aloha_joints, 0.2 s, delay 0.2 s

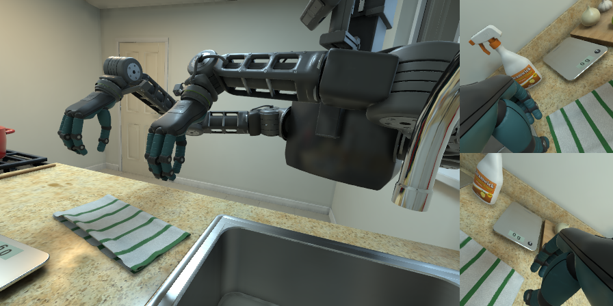R joints 75 55 -52 86 76 -78 4, 639 -339 1065, 0 0 -100, 93 36 0, 28, tips 15 25 124, 21 68 125, 4 69 125, -12 69 122. L joints 105 -3 -91 75 68 -97 96, 554 -114 1060, 0 0 -100, -94 -35 0, 28, tips 15 -25 124, 21 -68 125, 4 -69 125, -13 -69 122. Torso joints 357. Base. Camera 745 244 1187, -69 -70 -21, -72 69 9
[1.832, -0.054, -1.584, 1.307, 1.191, -1.701, 1.669, 0.29, 0.015, -0.025, 0.124, 0.021, -0.068, 0.125, 0.004, -0.069, 0.125, -0.013, -0.069, 0.122, 1.313, 0.960, -0.900, 1.497, 1.325, -1.367, 0.073, 0.30, 0.015, 0.025, 0.124, 0.021, 0.068, 0.125, 0.004, 0.069, 0.125, -0.012, 0.069, 0.122, 0.357, 0.000, 0.000, 0.000]

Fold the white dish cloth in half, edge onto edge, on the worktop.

done
